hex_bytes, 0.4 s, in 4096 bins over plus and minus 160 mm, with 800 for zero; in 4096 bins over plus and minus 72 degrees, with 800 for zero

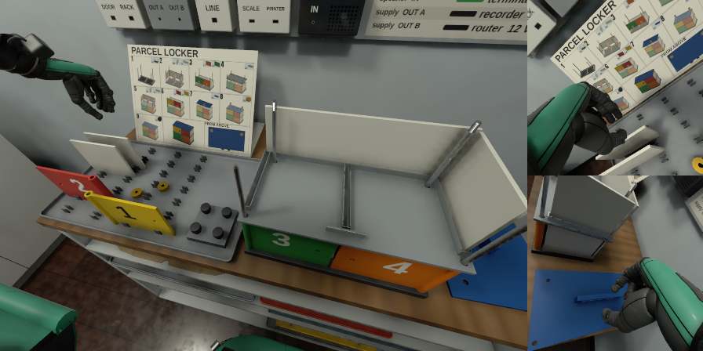R 487 277 184, 0 100 0, -70 0 71, 16, tips 15 25 125, 15 69 125, 6 43 74, -10 40 66, -21 39 59. L -400 272 472, 1 100 -1, -29 0 -96, 17, tips 15 -31 124, 21 -63 125, 4 -63 126, -13 -63 122, -28 -66 110. Base. Head 15 40. Camera 479, -3 74 67, 100 4 0

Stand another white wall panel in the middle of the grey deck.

800800800800800800D4880080080080080080080080080080080080080080080060A818A547FB7FB7EAD19800800800800800800800800800800800800800800800800800800800800
